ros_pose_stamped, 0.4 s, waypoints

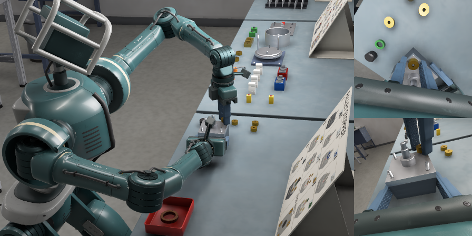R 398 218 28, -4 96 -29, 100 4 0, 84. L 426 281 71, 0 0 -100, 55 -83 0, 28. Base. Camera 798 -1342 943, -28 84 -46, 96 28 -7
right_pose: {position: {x: 0.3980, y: 0.2183, z: 0.0276}, orientation: {x: -0.556, y: -0.581, z: -0.411, w: 0.430}}
right_gripper: {position: 0.0839}
left_pose: {position: {x: 0.4258, y: 0.2811, z: 0.0713}, orientation: {x: -0.958, y: -0.288, z: 0.003, w: 0.000}}
left_gripper: {position: 0.0283}
base: {forward: 0.0000, left: 0.0000, turn_left: 0.000}

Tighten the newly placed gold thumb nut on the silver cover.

right_pose: {position: {x: 0.3975, y: 0.2178, z: 0.0276}, orientation: {x: -0.555, y: -0.582, z: -0.412, w: 0.429}}
right_gripper: {position: 0.0739}
left_pose: {position: {x: 0.4261, y: 0.2810, z: 0.0718}, orientation: {x: -0.727, y: -0.686, z: 0.000, w: 0.001}}
base: {forward: 0.0000, left: -0.0001, turn_left: 0.000}
